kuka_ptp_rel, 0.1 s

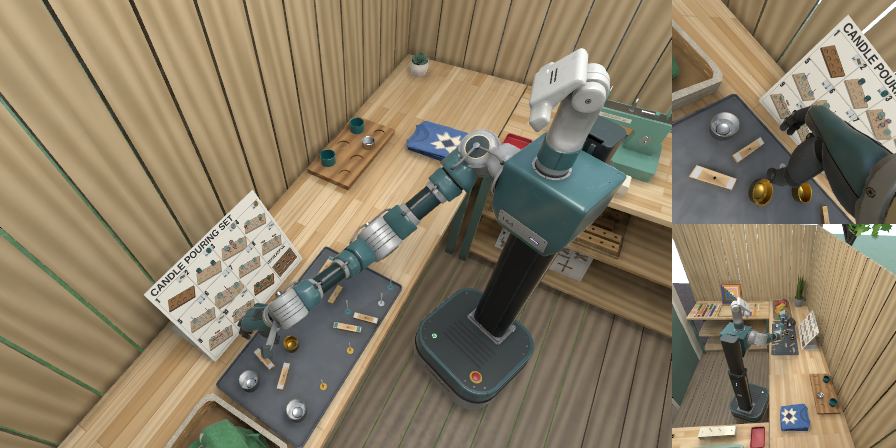R joints 55 12 -20 52 -9 -85 61, 732 -270 115, 0 1 -100, 57 -82 0, 65, tips 15 7 124, 23 86 126, 6 87 126, -10 40 66, -21 40 59. Torso joints 697. Base. Camera 794 248 1187, -33 -51 -79, -79 62 -6

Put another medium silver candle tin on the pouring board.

PTP_REL {A1 -0.16, A2 0.11, A3 0.05, A4 0.39, A5 0.05, A6 -0.16, A7 -0.05}
SET_base({forward 19.1, left 9.0, turn_left 0.00})
